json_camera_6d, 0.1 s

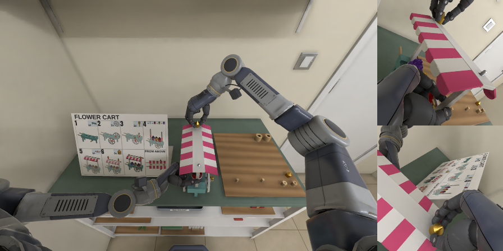R 37 -10 542, 0 75 66, -99 11 -12, 12, tips 15 34 124, 24 61 125, 7 61 125, -10 42 57, -22 42 51. L 26 185 469, 96 25 12, -8 66 -74, 0, tips 17 -34 124, 19 -55 126, 7 -45 63, -10 -43 56, -22 -42 51. Base. Head 0 41. Camera 605, 0 -75 -66
{"right": {"position": [0.037, -0.010, 0.542], "rotation": [0.160, 0.652, -0.741, -0.987, 0.109, -0.118], "gripper": 0.012, "thumb": [0.015, 0.034, 0.124], "index": [0.024, 0.061, 0.125], "middle": [0.007, 0.061, 0.125], "ring": [-0.010, 0.042, 0.057], "little": [-0.022, 0.042, 0.051]}, "left": {"position": [0.026, 0.185, 0.469], "rotation": [0.260, -0.708, -0.657, -0.078, 0.663, -0.745], "gripper": 0.000, "thumb": [0.017, -0.034, 0.124], "index": [0.019, -0.055, 0.126], "middle": [0.007, -0.045, 0.063], "ring": [-0.010, -0.043, 0.056], "little": [-0.022, -0.042, 0.051]}, "base": [0.000, 0.000, 0.000], "head": [0.000, 0.721]}

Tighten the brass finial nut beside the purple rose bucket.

{"right": {"position": [0.037, -0.010, 0.541], "rotation": [0.030, 0.666, -0.745, -1.000, 0.020, -0.023], "gripper": 0.000, "thumb": [0.017, 0.050, 0.119], "index": [0.022, 0.053, 0.122], "middle": [0.006, 0.054, 0.122], "ring": [-0.011, 0.043, 0.056], "little": [-0.021, 0.041, 0.052]}, "left": {"position": [0.026, 0.185, 0.469], "rotation": [0.259, -0.708, -0.657, -0.078, 0.663, -0.745], "gripper": 0.000, "thumb": [0.019, -0.051, 0.118], "index": [0.019, -0.037, 0.119], "middle": [0.007, -0.045, 0.062], "ring": [-0.010, -0.044, 0.055], "little": [-0.021, -0.042, 0.051]}, "base": [0.000, 0.000, 0.000], "head": [0.000, 0.722]}
